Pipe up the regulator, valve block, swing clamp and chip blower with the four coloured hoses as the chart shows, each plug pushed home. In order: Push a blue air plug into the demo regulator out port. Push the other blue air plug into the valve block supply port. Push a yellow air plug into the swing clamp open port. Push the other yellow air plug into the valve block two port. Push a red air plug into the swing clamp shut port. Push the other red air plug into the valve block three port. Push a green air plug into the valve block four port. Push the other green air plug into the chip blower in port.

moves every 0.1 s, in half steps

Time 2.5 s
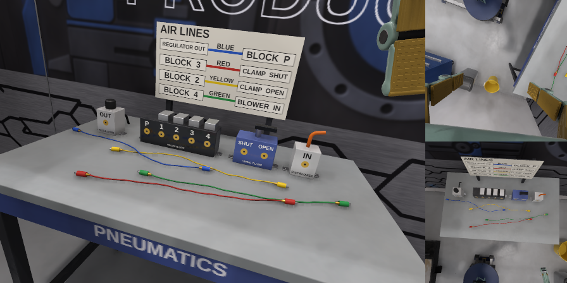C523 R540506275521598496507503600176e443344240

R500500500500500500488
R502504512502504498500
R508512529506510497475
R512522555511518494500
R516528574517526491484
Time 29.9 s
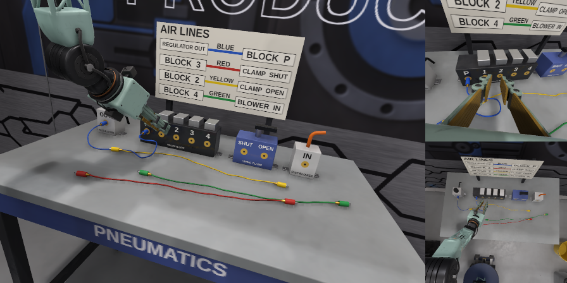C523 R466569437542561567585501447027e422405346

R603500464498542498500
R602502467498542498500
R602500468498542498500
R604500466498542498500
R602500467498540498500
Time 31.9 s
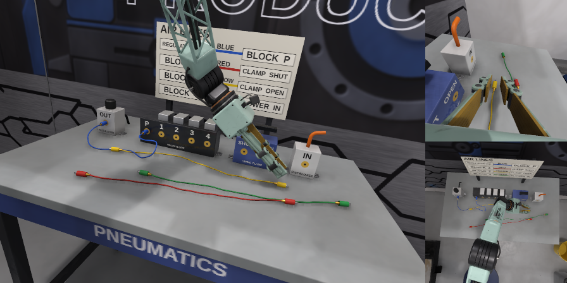C523 R559580406573565481475500403027e461438351

R500500500502500498500
hold
R500502500
R504516501500504500500
R508530500500506500500
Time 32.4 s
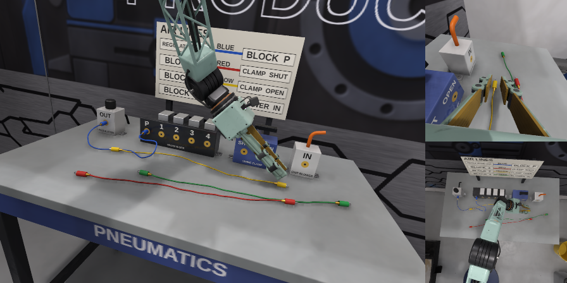C523 R559582406573565480473500404027e461439352

R508536500
R506532499
R504524501
R502516500
hold
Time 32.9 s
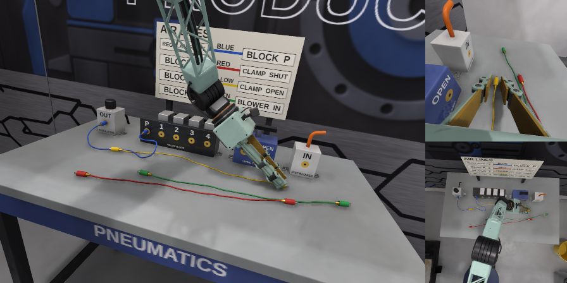C523 R560589406573565479472500404027e463446354

R500502500500500500500
hold
R500500500500500500473
hold
hold
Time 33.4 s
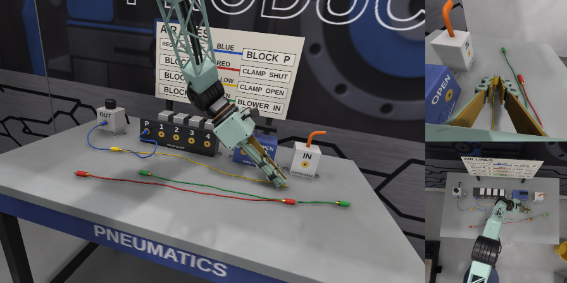C523 R560589406573565479472500404014e463446354

hold
hold
hold
R506482497500498500500
R517462493500492500500
R543456482500482502500
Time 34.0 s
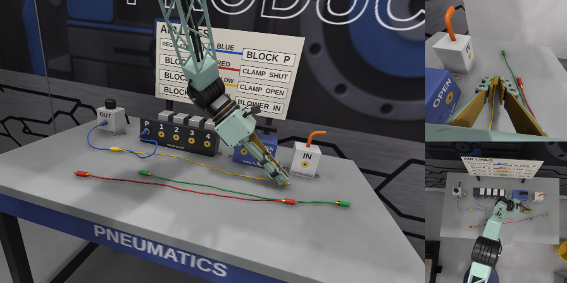C523 R562585405574564481475500403013e464443352

R570462471500472502500
R590474461502468502500
R598480457502466502500
R602486456502464502500
R600490457502464500500
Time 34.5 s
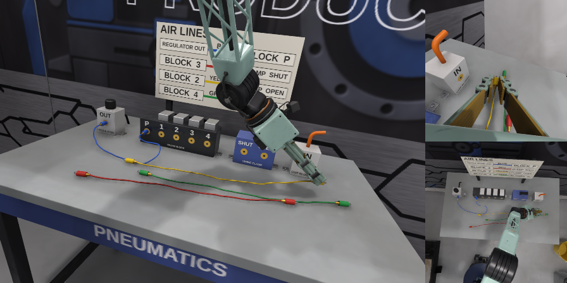C523 R586578395576565502503499400013e480429336

R598488457502466500500
R596490459502466500500
R587492463502468502500
R575492467502470502500
R555492477502470500500
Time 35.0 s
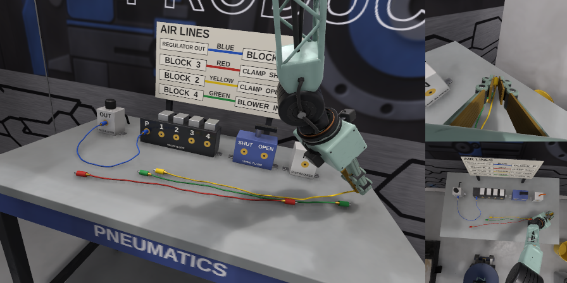C523 R610576385572565523532499405013e499425317

R528496489502470500500
R502498502502470500500
R467500518502470502500
R437502532502470502500
R416504542502468500500
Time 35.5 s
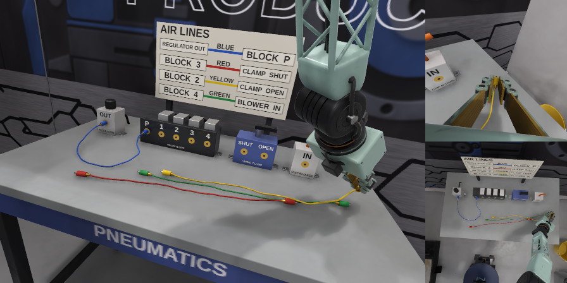C523 R606575386564565542556499417013e503422309

R407508548500466502500
R402508551501464504500
R398504552503462504500
R400504552503462504500
R400506552503462504500
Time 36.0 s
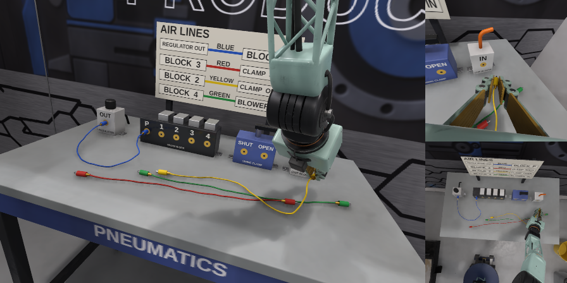C523 R580577399548564559578498438013e498418312

R400506552501462504500
R400506552501462504500
R407506546503462504500
R418504540503464504500
R439504530503470504500
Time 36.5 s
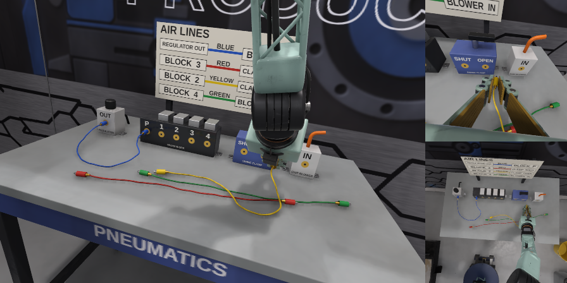C523 R555578412528565571594498465013e494418315

R459504520501478504500
R480502512500486502500
hold
R498500502502498502500
hold
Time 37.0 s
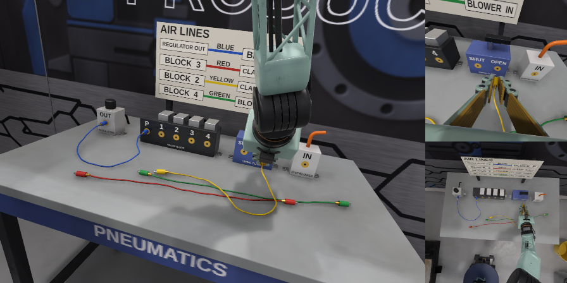C523 R549579414519565574597500475013e495418315

R500500502
R504498511
R506498523
R508500529
R507498527
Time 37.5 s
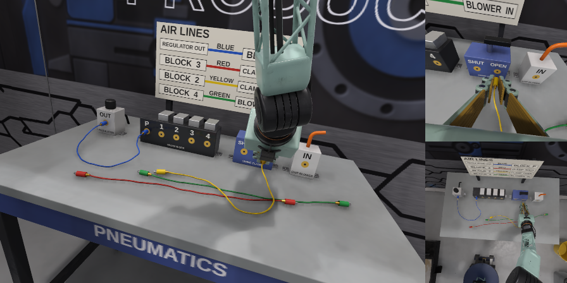C523 R550579419518565574597500476013e495420317

R506498521
R503498516
R505500513
R504500511
R505500513
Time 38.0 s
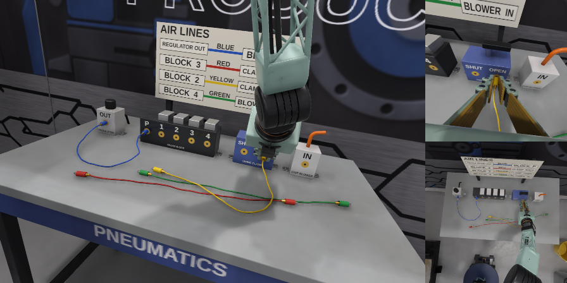C523 R552578423518565574597500476014e494421318

R505500517
R506500519
R506500521
hold
hold
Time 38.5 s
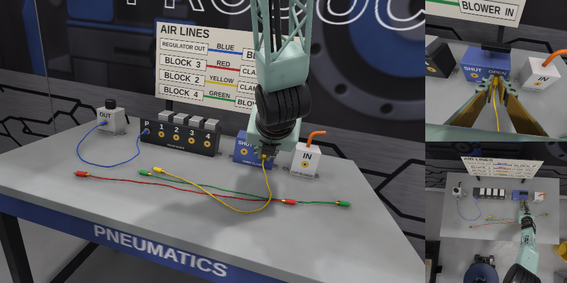C523 R552578425518566572597500475014e494422319

R501500506
R500500498
R497500496
hold
hold
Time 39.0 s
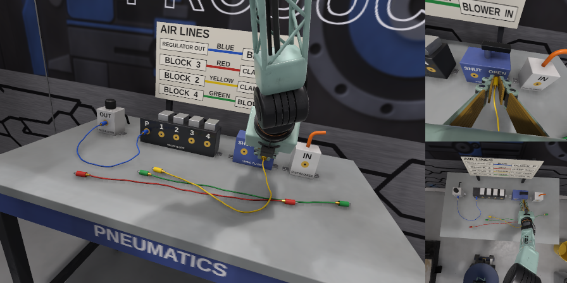C523 R552578424519565574597500475014e494422319

R498500498500498500513
hold
hold
hold
hold
